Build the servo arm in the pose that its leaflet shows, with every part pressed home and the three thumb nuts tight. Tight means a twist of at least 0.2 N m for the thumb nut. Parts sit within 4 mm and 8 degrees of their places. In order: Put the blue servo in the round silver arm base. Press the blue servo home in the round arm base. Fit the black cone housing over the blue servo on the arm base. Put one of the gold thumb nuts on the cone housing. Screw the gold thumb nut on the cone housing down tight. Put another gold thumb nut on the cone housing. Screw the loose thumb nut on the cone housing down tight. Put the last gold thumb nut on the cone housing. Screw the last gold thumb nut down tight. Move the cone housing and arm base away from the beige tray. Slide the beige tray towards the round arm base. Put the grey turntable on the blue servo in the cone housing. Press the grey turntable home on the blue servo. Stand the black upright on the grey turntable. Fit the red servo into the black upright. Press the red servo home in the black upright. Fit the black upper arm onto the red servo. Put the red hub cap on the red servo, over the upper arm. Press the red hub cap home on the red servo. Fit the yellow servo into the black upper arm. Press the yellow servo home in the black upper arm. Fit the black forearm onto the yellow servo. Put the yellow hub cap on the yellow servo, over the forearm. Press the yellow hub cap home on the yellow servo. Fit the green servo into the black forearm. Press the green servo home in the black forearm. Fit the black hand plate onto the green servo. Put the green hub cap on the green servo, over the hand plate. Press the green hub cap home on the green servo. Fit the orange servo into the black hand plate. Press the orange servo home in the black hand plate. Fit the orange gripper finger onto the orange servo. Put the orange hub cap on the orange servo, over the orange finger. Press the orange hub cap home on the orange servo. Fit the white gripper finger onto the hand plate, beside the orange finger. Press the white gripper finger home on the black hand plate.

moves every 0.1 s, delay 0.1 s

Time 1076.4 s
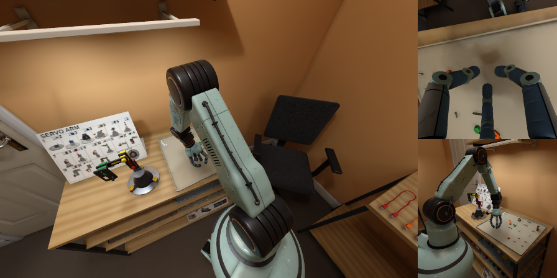C547 R483672360536592485411539522028t500477647i519511647m481511646e484540331 E452548

R500497519506516508500
R501497519506515507500
R503496521506515507500
R504495522507515507500
R505494524507515507500
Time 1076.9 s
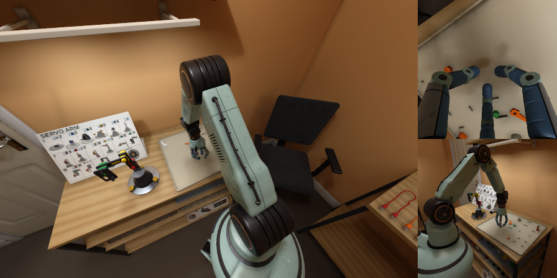C547 R483671371519597487417523551028t500477647i519511647m481511646e491538334 E452548

R505493525507515507500
R505493525507515507500
R504494527506514506500
R499498530505511505500
R494501534504509504500
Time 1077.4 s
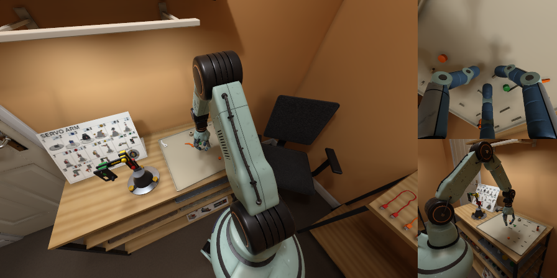C547 R485667385504600496433506574028t500477647i519511647m481511646e498537336 E452548

R490504536
R488506533501502501500
R490506525
R493504515
R497502507
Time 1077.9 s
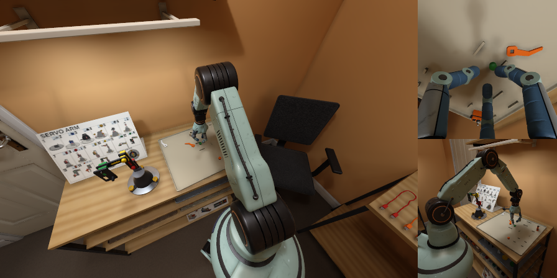C547 R481669403500600499440501580028t500477647i519511647m481511646e498546343 E452548

R499500502
hold
hold
R498502502502500501500
R496506504503500502500
R494510506504500503500
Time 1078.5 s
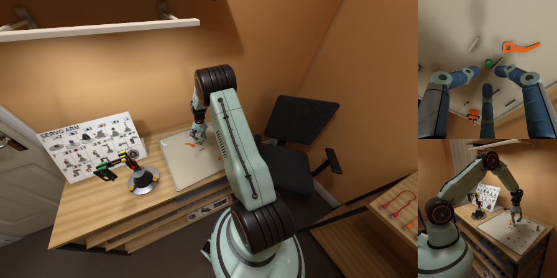C547 R479670405500600501440499580028t500477647i519511647m481511646e497547344 E452548

R493513508505500504500
R493514508505500504500
R495513506505499503500
R497510504503500502500
R499506501501500501500
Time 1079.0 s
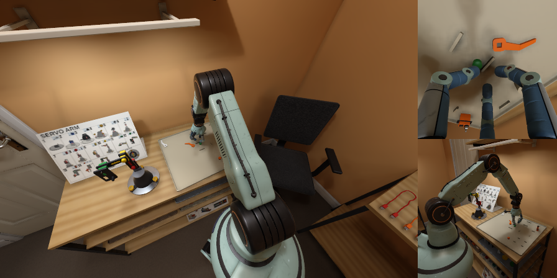C547 R476677409494599509440489579028t500477647i519511647m481511646e497551346 E452548

hold
hold
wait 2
R500501501
R500502501
R500502500
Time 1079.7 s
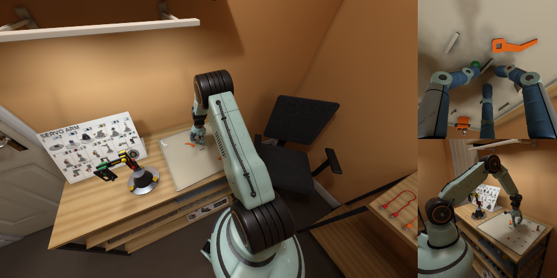C547 R476679409493599510440488579028t500477647i519511647m481511646e496552347 E452548

R500500500
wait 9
R502501500
R505501501
R507501502
R507502501
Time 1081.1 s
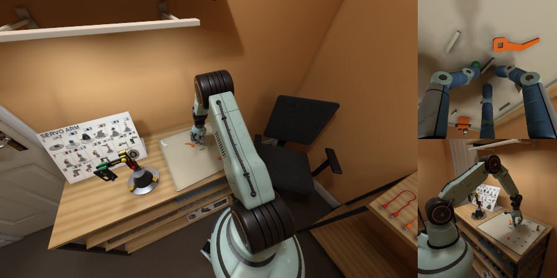C547 R477679410493599510440488579028t500478646i519511647m481511646e497552347 E452548

R505501501
R503501501
Rt500498501
hold
hold
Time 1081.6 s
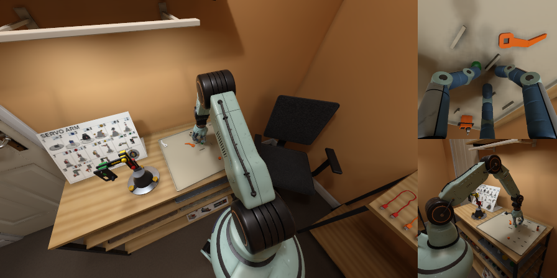C547 R479679410493599510440488579027t500479646i519511647m481511646e498552348 E452548

Rt500498502
Rt500497502
R500499500
R501498500
R501496499500498500500
R501494498499495499500t500499500
R503493497498492498500t500501499
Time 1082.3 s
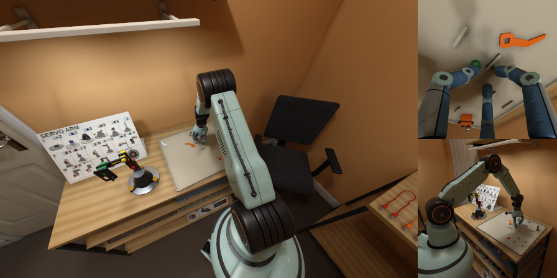C547 R479677410493599509438488578029t500476648i519511647m481511646e498551347 E452548

R504494496497490497500
R504496495497487496500
R504497494496486496500
R504498495496487496500
R504499496497489497500
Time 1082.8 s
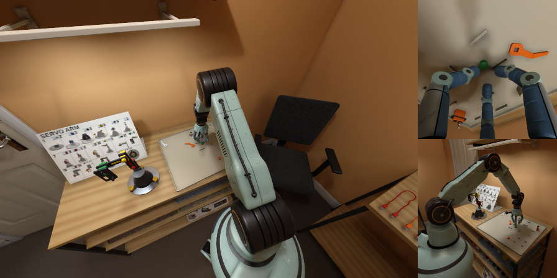C547 R481675407497600503422496563028t500477647i519511647m481511646e499550346 E452548

R502499497498493498500
R501499498499496499500
hold
hold
R500501500
R500504500500499499500
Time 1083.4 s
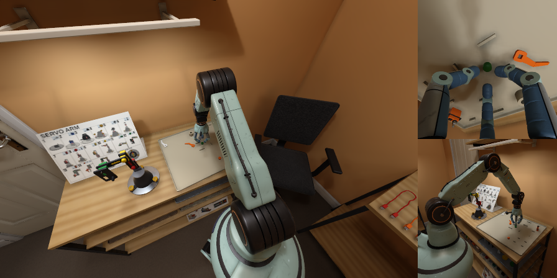C547 R482674406500600500416500555028t500477647i519511647m481511646e498550346 E452548

R500508499
R500512499
R500513499
R500511500499499500500
R500508500
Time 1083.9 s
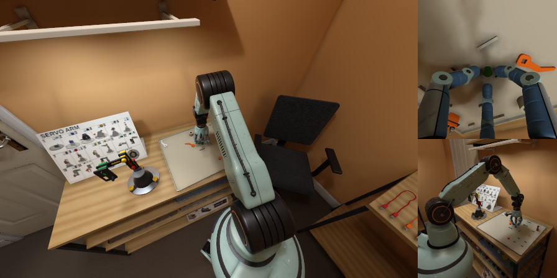C547 R482679405501600500416501554028t500477647i519511647m481511646e498553348 E452548

hold
hold
hold
R500501500
hold
R500502500
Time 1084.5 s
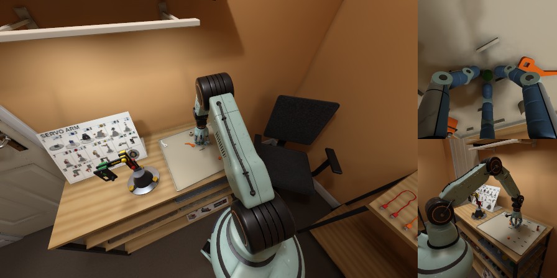C547 R482681405501600499415501553028t500477647i519511647m481511646e497555349 E452548

R500502500501501501500
R500502500
R500501500500500500500
R500502500
hold
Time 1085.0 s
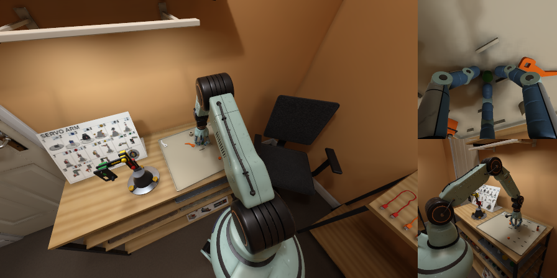C547 R482682405500600500416500554028t500477647i519511647m481511646e497555349 E452548

R500500500
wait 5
Rt500506500i496498500m504498500
hold
Rt500506500i496498500m504498500
Rt500506500i495498500m504498500
Rt500505500i496498500m504498500
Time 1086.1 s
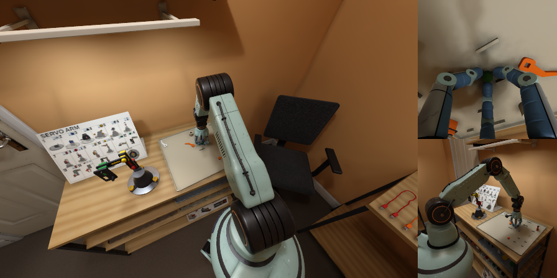C547 R482682405500600500416500554019t500483647i516509647m484509646e497555349 E452548

Rt500506500i495497500m504497500
Rt500503498i497498498m503498498
Rt500506496i493496495m507495495
Rt500507496i491495495m509494495
R500501500t500506497m508495496
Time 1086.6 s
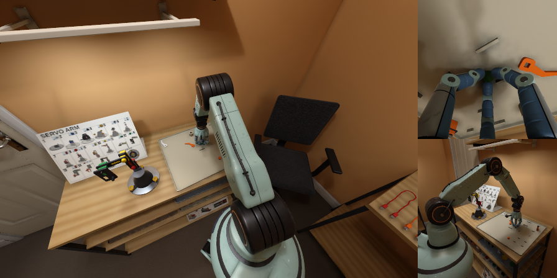C547 R482682405500600500416500554014t500487647i514508647m486508646e497555349 E452548

hold
hold
R500499500
R500496500
R500490500
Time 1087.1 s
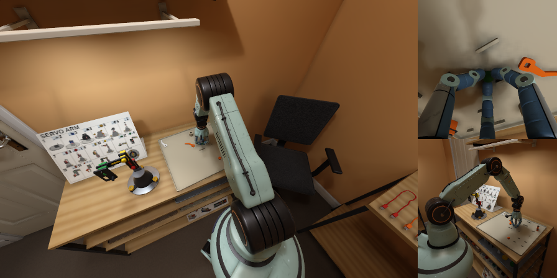C547 R482682405500600500416500554013t500487646i513508646m487508646e497555349 E452548

R500484499
R502479495
R505478488
R509480479
R512485471
